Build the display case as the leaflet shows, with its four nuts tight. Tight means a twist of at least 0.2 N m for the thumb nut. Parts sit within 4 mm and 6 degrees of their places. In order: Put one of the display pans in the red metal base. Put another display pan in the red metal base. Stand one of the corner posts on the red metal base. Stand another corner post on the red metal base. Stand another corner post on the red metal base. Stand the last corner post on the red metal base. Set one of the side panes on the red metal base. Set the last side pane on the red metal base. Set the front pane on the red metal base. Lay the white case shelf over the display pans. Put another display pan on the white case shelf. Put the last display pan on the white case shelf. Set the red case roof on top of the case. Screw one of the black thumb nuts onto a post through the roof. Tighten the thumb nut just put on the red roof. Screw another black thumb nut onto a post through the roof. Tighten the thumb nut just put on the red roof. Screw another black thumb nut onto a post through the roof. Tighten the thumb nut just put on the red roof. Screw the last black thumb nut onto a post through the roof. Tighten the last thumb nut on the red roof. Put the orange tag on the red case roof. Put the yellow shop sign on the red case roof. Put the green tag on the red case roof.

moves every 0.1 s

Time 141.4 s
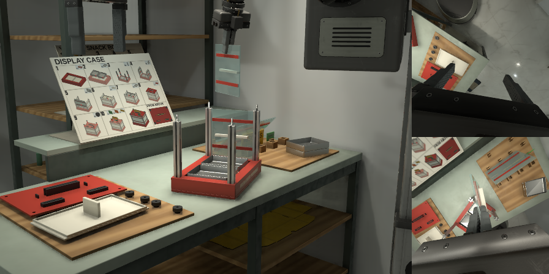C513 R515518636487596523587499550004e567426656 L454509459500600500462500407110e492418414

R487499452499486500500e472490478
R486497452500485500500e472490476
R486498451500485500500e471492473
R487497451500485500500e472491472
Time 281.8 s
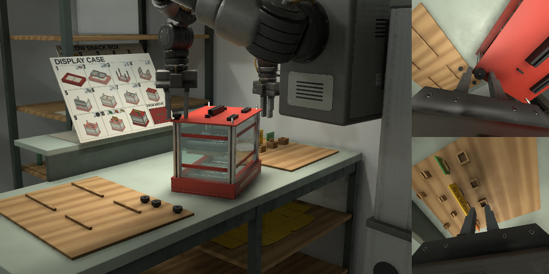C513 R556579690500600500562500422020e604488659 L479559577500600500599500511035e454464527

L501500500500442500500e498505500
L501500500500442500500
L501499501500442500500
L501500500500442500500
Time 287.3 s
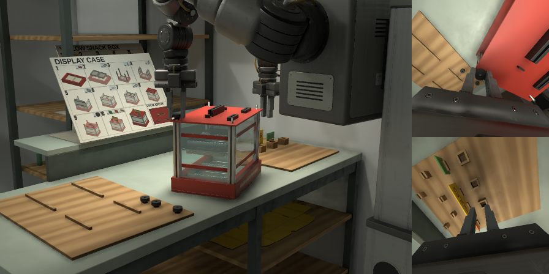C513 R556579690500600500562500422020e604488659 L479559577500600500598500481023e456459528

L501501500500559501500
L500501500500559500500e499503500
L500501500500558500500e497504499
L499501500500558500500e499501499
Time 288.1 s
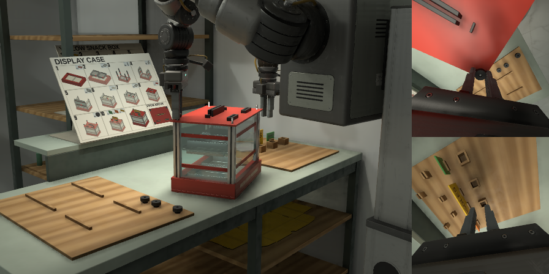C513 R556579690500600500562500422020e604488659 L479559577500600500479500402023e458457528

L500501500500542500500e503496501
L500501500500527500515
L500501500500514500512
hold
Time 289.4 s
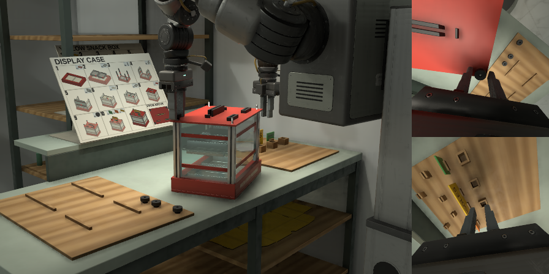C513 R556579690500600500562500422020e604488659 L479559577500600500461500408035e458456529

L501500500500471500500
L500500500500460500500
L499500500500450500500e497504499
L500500500500444500500e497504499
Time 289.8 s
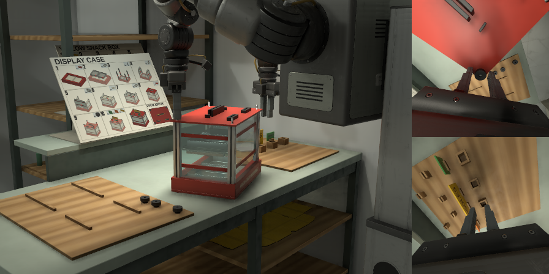C513 R556579690500600500562500422020e604488659 L479559578500600500518500402035e457458528

L501500500500442500500e497504499
L501500500500442500500e496506499
L501499500500442500500e496506499
L500499500500442500500e496506499
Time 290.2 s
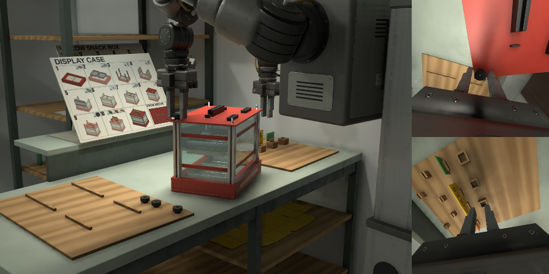C513 R556579690500600500562500422020e604488659 L479559577500600500582500443035e456460528

L500500500500441500500e496506499
L500500500500441500500e497506499
L500500499500441500500e497506499
L500500500500442500500e497505499
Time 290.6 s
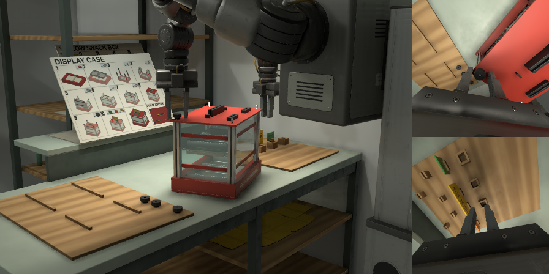C513 R556579690500600500562500422020e604488659 L479559577500600500598500520035e454463528

L500500499500442500500
L500500500500442500500
L500500500500442500500
L500500500500442500500e498505501
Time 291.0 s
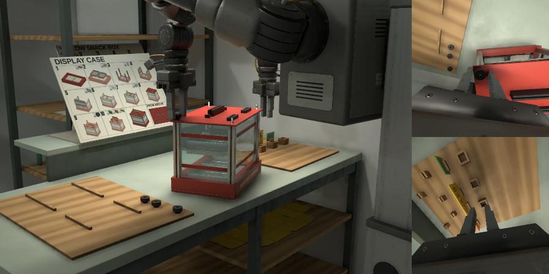C513 R556579690500600500562500422020e604488659 L479559577501600500554499584035e453465527

L500501500500441500500e499504501
L500500500500442500500e499504501
L500500500500442500500e498506500
L500499500500441500500e498505500
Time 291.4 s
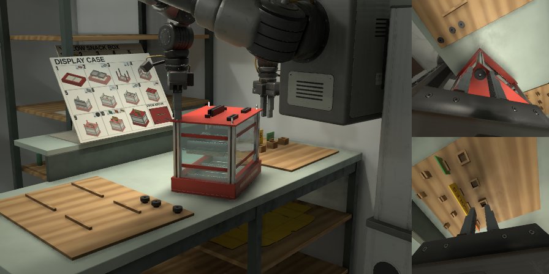C513 R556579690500600500562500422020e604488659 L479559577500600501478499597035e452467527

L500500499500442500500e498506500
L500500500500442500500e499503500
L500501500500442499500e502496500
L500500500500441499500e502495500
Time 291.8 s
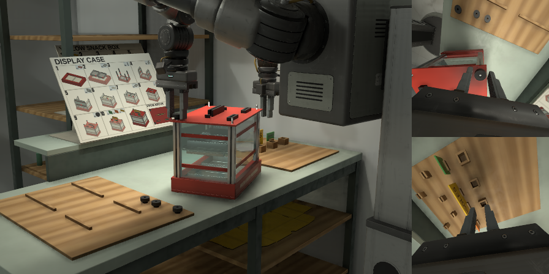C513 R555579690500600500562500422020e604488659 L479559577500600501415500552035e452468527

L500499500500441500500e500499500
L500499499499441500500e498504501
L500500500500444500500e498506500
L500500500500453500500e498505500
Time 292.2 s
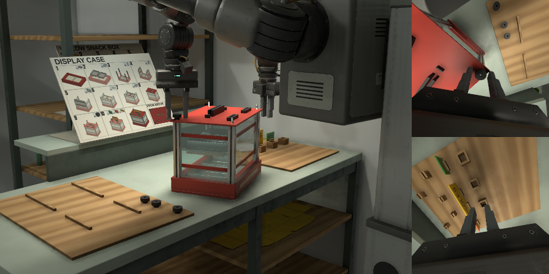C513 R556579690500600500562500422020e604488659 L479559578500600500403500477035e452469527

L500500500500465500500e499503499
L500499500500480500500
L501500500
hold
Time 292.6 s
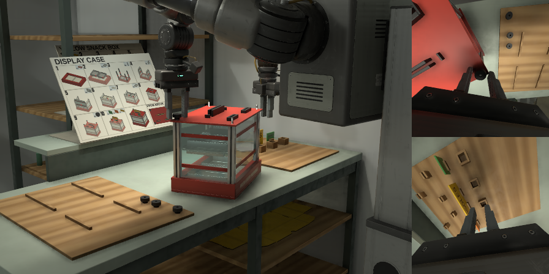C513 R556579690500600500562500422020e604488659 L479559578500600500411500454035e451469527

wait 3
L500500500500500500496
hold
hold
L500500500500500500505
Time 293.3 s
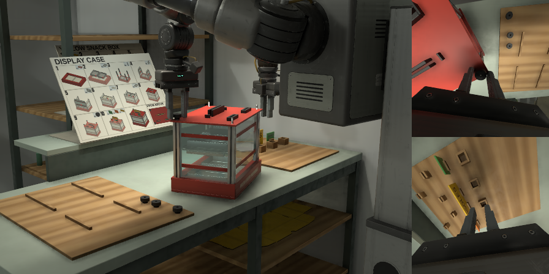C513 R556579690500600500562500422020e604488659 L479559578500600500411500454029e451469527

L500500500500500500505
L500500499500500500505
L500500499500500500505
hold
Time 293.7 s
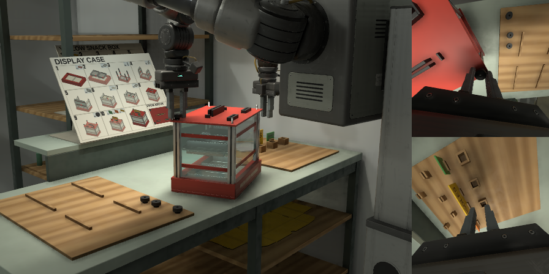C513 R556579690500600500562500422020e604488659 L479559578500600500411500454024e451469527

L500500500500502500505
L500500500500508500500
L499501499500515500500
L499501499500522500500
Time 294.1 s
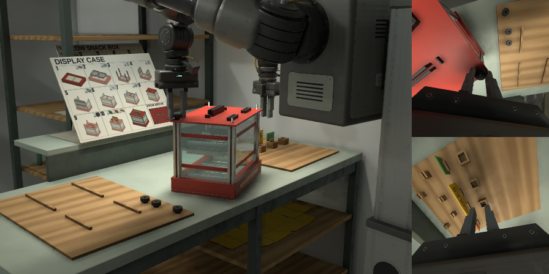C513 R556579690500600500562500422020e604488659 L479559577500600500406500467024e451469527

L500501499500529500500
L500501500500540500500e502495501
L499501500500550500500e502493501
L499501500500557500500e502494501
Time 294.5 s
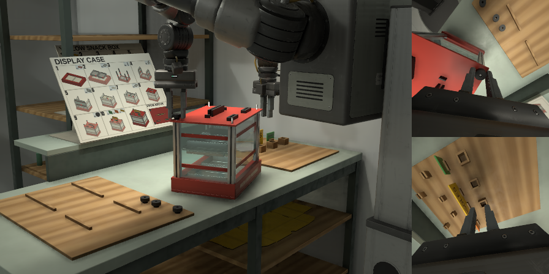C513 R556579690500600500562500422020e604488659 L479559578500600500403500523024e452468527

L500501499500559500500e502495500
L500501499500558500500e503495500
L500501499500558500500e503495500
L499500499500558501500e503494501
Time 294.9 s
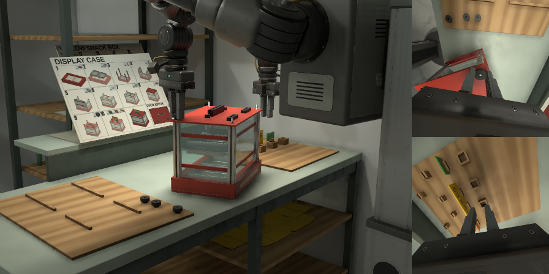C513 R556579690500600500562500422020e604488659 L479559577501600500449500586024e453466527

L499500499500559501500e503494501
L499500500500558500500e503494501
L499500500500559500500e503494501
L499500500500558500500e503494500
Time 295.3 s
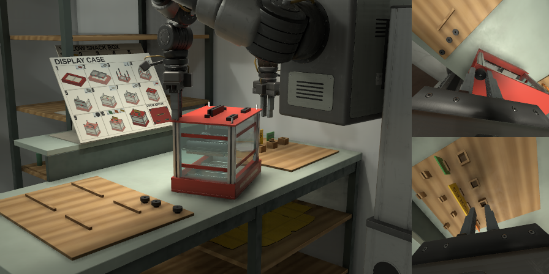C513 R556579690500600500562500422020e604488659 L479559577500600500526500597024e454463527

L499500500500559500500e503494501
L499500500500558500500e503494500
L500500500500559500500e503494501
L500499500501559500500e504493501
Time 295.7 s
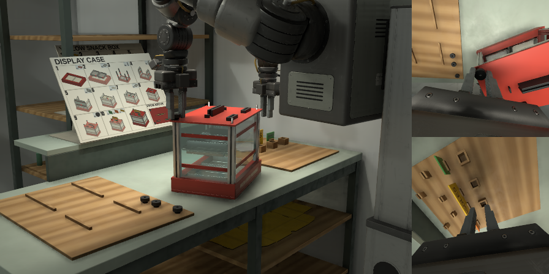C513 R556579690500600500562500422020e604488659 L479559577501600500587500549024e455461528

L500499500501559500500
L500499500500558500500
L500500499500558501500
L500500499500558501500e500501499
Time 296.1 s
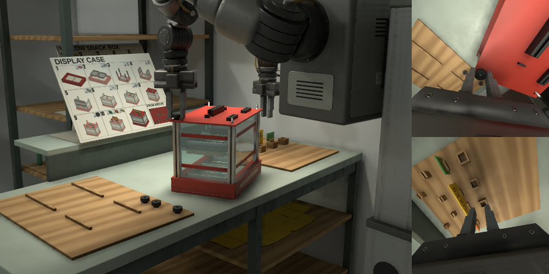C513 R556579690500600500562500422020e604488659 L479559577500600500596500471024e456459528

L500500499500558500500e498503499
L500500500500559500500
L500500500500559500500
L500500500500558500500
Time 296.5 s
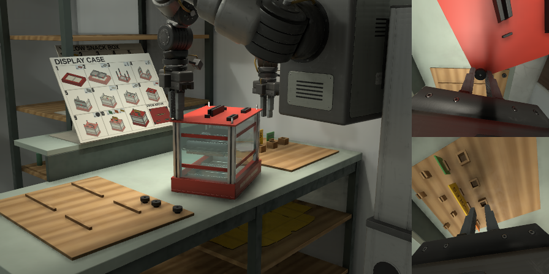C513 R556579690500600500562500422020e604488659 L479559577500600500547500412024e456459528

L500500500500559500500e499502499
L500500500500559500500e499503499
L500500500500557500500
L500500499500548500500
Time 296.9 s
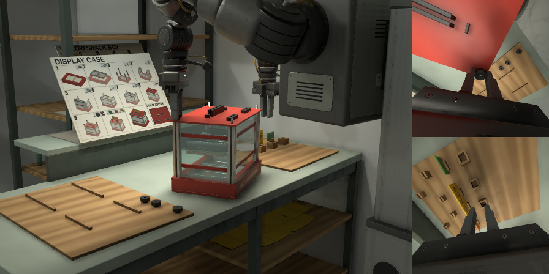C513 R555579690500600500562500422020e604488659 L479559577500600500471500404024e456460528

L500500499500535500515
L500500499500520500511
hold
hold
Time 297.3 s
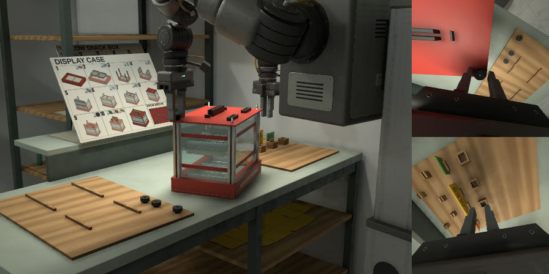C513 R556579690500600500562500422020e604488659 L479559577500600501448501414035e456459528

hold
hold
L501500500500492500500
L502499501500484500500
L501500501500477500500
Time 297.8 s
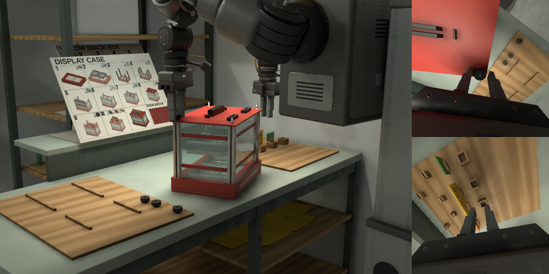C513 R556579690500600500562500422020e604488659 L479559577500600500454500411035e456459528

L500500501500471500500e500500502
L500500500500460500500
L501499500500450500500
L501500500500444500500
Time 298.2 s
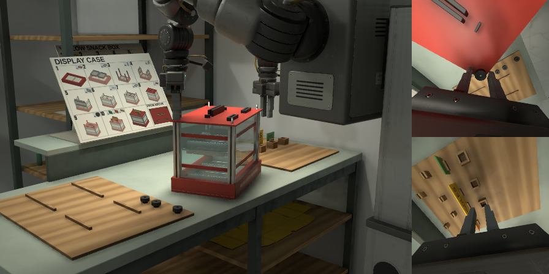C513 R556579690500600500562500422020e604488659 L479559578500600500508500400035e456460528

L500500500500442500500
L499500500500441500500e497505499
L500500500500441500500e498504499
L500501499500442500500e498505499
